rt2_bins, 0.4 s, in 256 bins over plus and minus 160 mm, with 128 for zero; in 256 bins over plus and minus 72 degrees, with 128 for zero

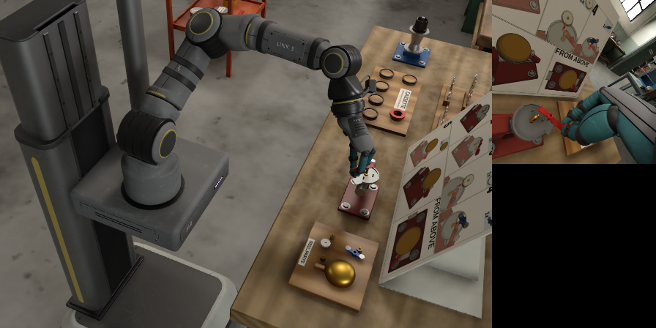R 496 91 121, 0 -1 -100, 69 -72 1, 0, tips 13 32 104, 19 44 106, 3 46 105. Base. Camera 561 -701 855, -26 67 -70, 92 40 4

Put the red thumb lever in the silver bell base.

0 128 127 128 121 125 122 255 128 128 128 128 128 128 128 128 128 128 128 128
